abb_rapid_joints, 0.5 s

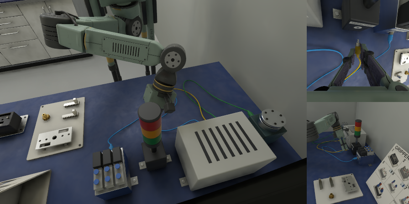R joints 47 111 -89 112 -95 98 60, 736 -15 918, 27 -40 -88, 1 -91 42, 14. Torso joints 618. Base. Camera 1018 -46 1394, -62 12 -77, 24 97 -4
MoveAbsJ [47.2,111.0,-89.4,111.8,-95.2,97.5,59.6], vmax, fine, tool0;
g_MoveTo 13.5;
Set_torso [618.1];
Set_base [0.0,0.0,0.0];

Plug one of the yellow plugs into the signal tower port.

MoveAbsJ [45.3,110.7,-90.4,107.7,-95.7,97.1,56.7], vmax, fine, tool0;
g_MoveTo 0.0;
